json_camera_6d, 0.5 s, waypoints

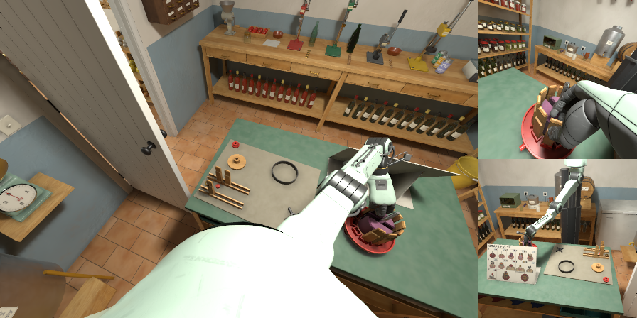R 586 192 773, 34 61 72, -19 79 -58, 19, tips 19 36 148, 31 75 150, 7 75 150, -13 50 72. Base. Camera 895, 0 -60 -80
{"arm": {"position": [0.586, 0.192, 0.773], "rotation": [0.922, -0.064, -0.382, -0.187, 0.790, -0.584], "gripper": 0.019, "thumb": [0.019, 0.036, 0.148], "index": [0.031, 0.075, 0.150], "middle": [0.007, 0.075, 0.150], "ring": [-0.013, 0.050, 0.072]}, "base": [0.000, 0.000, 0.000]}

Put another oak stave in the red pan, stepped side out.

{"arm": {"position": [0.581, 0.173, 0.753], "rotation": [0.929, -0.096, -0.359, -0.144, 0.797, -0.587], "gripper": 0.018, "thumb": [0.020, 0.037, 0.148], "index": [0.030, 0.074, 0.150], "middle": [0.008, 0.075, 0.150], "ring": [-0.013, 0.048, 0.079]}, "base": [0.000, 0.000, 0.000]}
